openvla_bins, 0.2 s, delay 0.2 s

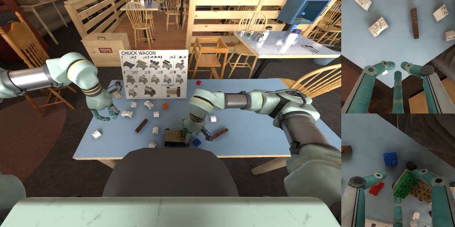R 99 101 573, -4 59 80, -100 -1 -4, 64, tips 0 -37 147, 37 21 146, -36 20 146. L -279 13 533, 0 62 78, 97 18 -14, 16, tips 0 16 146, 14 -8 146, -13 -8 147. Base. Head 0 52. Camera 1288, 0 -62 -79

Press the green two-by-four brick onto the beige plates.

128 129 129 128 128 128 88 128 128 128 128 128 128 128 128 128 128 128 128 128 128 128 29 128 128 128 128 128 128 128 128 128 128 128 128 128 128
